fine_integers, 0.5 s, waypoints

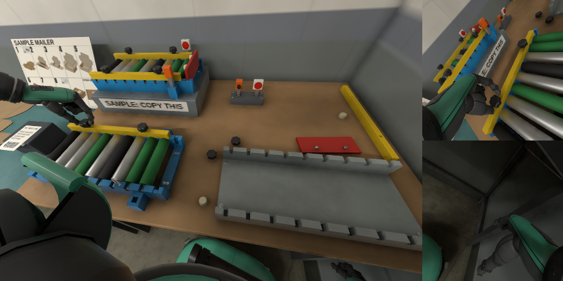R 224 -289 603, 0 0 -100, 100 0 0, 96, tips 15 -12 123, 21 106 124, 4 106 125, -13 107 122, -28 104 102. L 297 563 945, 0 0 -100, -93 36 0, 7, tips -3 -32 125, 33 -63 125, 6 -45 69, -10 -41 62, -22 -41 55. Base. Head 24 42. Camera 148 34 1249, 56 30 -77, 40 -91 -7
22450,-28895,60272,-22208,-22214,5,9600,1501,-1202,12307,2109,10568,12423,399,10621,12530,-1251,10671,12162,-2812,10438,10221,29682,56311,94486,-17829,25863,21,659,-265,-3208,12471,3263,-6251,12502,620,-4483,6905,-984,-4090,6208,-2165,-4083,5523,0,0,0,4188,7316

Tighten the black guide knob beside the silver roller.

22452,-28901,60272,-22207,-22215,3,9600,1493,-1193,12310,2112,10562,12425,393,10616,12531,-1256,10666,12164,-2815,10434,10224,29686,56292,94512,-17822,25867,13,1413,1685,-2845,12386,1495,-6613,12418,615,-4519,6845,-985,-4090,6185,-2127,-4084,5459,11,1,-1,4169,7306
